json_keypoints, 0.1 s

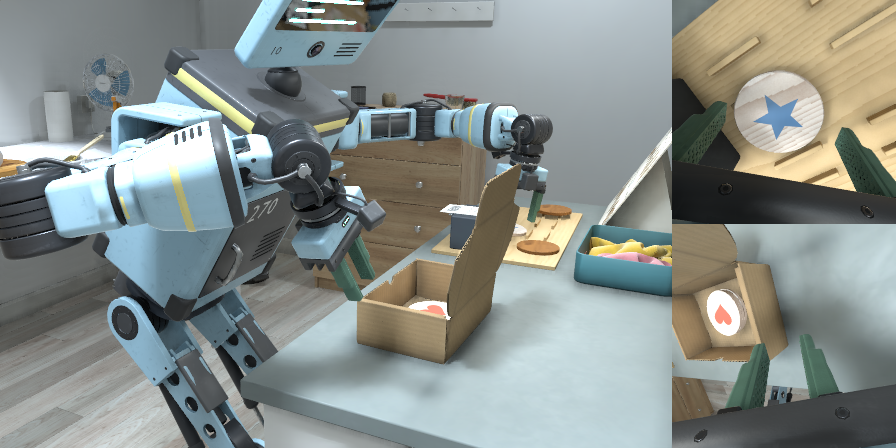R 439 -329 134, 19 45 -87, -5 -88 -47, 30. L 485 447 48, -14 0 -99, 69 71 -10, 104. Base. Camera 780 -1100 447, -42 87 -27, 90 44 1
{"right": {"points": [416.0, -383.6, 238.8, 440.5, -307.2, 146.1, 437.9, -351.5, 122.5]}, "left": {"points": [502.2, 447.8, 167.3, 528.2, 491.5, 42.2, 442.3, 403.4, 54.7]}, "base": [0.0, 0.0, 0.000]}

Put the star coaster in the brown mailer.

{"right": {"points": [415.8, -383.8, 239.0, 440.4, -307.3, 146.3, 437.8, -351.6, 122.7]}, "left": {"points": [501.3, 447.4, 159.3, 526.8, 491.0, 34.1, 441.4, 402.5, 46.9]}, "base": [-0.1, 0.0, 0.000]}
